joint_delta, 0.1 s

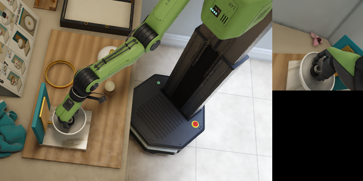R joints 32 -4 62 -58 -6, 663 -110 135, 0 0 -100, 99 11 0, 11, tips -3 28 124, 33 63 125, 6 45 69, -10 42 62. Torso joints 883. Base. Camera 864 253 1357, -37 -23 -90, -76 63 15

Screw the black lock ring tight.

R500500499501500489t508506500i495494498m500500499r500500500 B500500500
